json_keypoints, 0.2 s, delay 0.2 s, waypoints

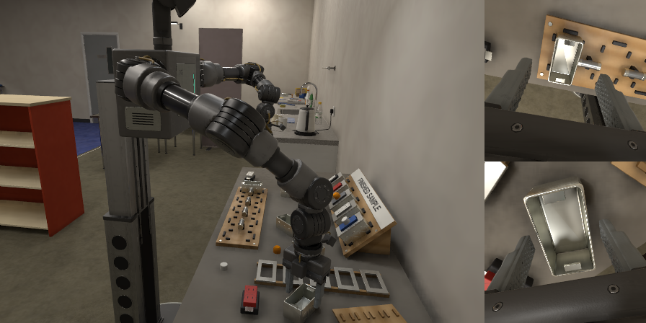R 562 -408 51, -1 0 -100, 85 -53 0, 72. L 385 365 205, 0 0 -100, 2 -100 0, 70. Base. Camera 500 -1132 619, -14 95 -29, 99 15 2
{"right": {"points": [563.0, -407.8, 170.8, 523.3, -383.6, 51.0, 601.3, -432.1, 50.6]}, "left": {"points": [384.8, 364.5, 324.7, 385.8, 319.4, 204.7, 384.3, 409.8, 204.8]}, "base": [0.0, 0.0, 0.000]}

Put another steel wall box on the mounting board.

{"right": {"points": [562.4, -407.2, 167.3, 523.1, -382.6, 47.5, 600.9, -431.5, 47.1]}, "left": {"points": [383.8, 364.1, 324.9, 385.5, 319.3, 204.7, 384.0, 409.7, 205.1]}, "base": [-0.3, 0.0, -0.001]}
